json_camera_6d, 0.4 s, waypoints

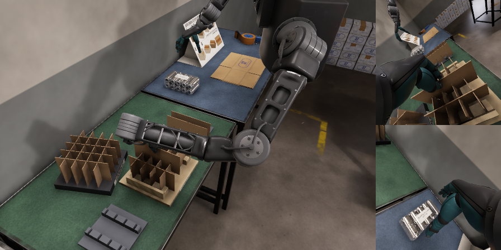R 6 -404 1475, -3 77 64, -100 -5 0, 96, tips 15 -12 123, 21 106 124, 4 106 125, -13 107 122. L -118 89 1012, -3 72 69, -44 61 -66, 0, tips 15 -41 124, 24 -53 125, 6 -53 125, -10 -42 56. Camera 1678, 3 -77 -64
{"right": {"position": [0.006, -0.404, 1.475], "rotation": [-0.034, 0.638, -0.769, -0.999, -0.047, 0.005], "gripper": 0.096, "thumb": [0.015, -0.012, 0.123], "index": [0.021, 0.106, 0.124], "middle": [0.004, 0.106, 0.125], "ring": [-0.013, 0.107, 0.122]}, "left": {"position": [-0.118, 0.089, 1.012], "rotation": [0.897, 0.323, -0.303, -0.442, 0.613, -0.655], "gripper": 0.000, "thumb": [0.015, -0.041, 0.124], "index": [0.024, -0.053, 0.125], "middle": [0.006, -0.053, 0.125], "ring": [-0.010, -0.042, 0.056]}}

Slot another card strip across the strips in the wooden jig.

{"right": {"position": [0.006, -0.404, 1.475], "rotation": [-0.032, 0.638, -0.769, -0.999, -0.046, 0.004], "gripper": 0.096, "thumb": [0.015, -0.012, 0.123], "index": [0.021, 0.106, 0.124], "middle": [0.004, 0.106, 0.125], "ring": [-0.013, 0.107, 0.122]}, "left": {"position": [-0.118, 0.101, 1.021], "rotation": [0.897, 0.323, -0.302, -0.441, 0.611, -0.657], "gripper": 0.000, "thumb": [0.016, -0.051, 0.120], "index": [0.023, -0.048, 0.123], "middle": [0.006, -0.049, 0.123], "ring": [-0.010, -0.042, 0.056]}}
